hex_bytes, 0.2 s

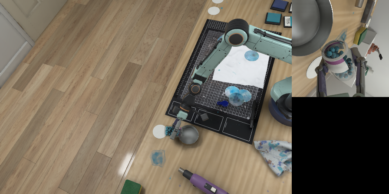R -46 898 312, -50 52 -69, 11 -75 -65, 42. Camera 956, -15 87 47, 99 17 0

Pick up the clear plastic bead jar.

81582C7F4799793724A6A
